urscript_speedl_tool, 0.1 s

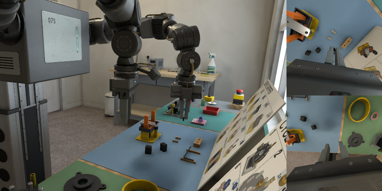R -44 201 577, 0 100 0, -19 0 -98, 30. L 164 247 751, 1 100 0, 100 -1 -10, 7. Base. Camera 361, 1 23 97, 100 -4 0

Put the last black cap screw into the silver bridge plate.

speedl(in_tool([0.000, 0.000, 0.000, 0.00, 0.00, 0.00]), a=5) # right
rq_move(185) # right
speedl(in_tool([0.038, -0.106, -0.043, -0.02, 0.01, -0.66]), a=5) # left
rq_move(254) # left
set_base([0.000, 0.000, 0.00])
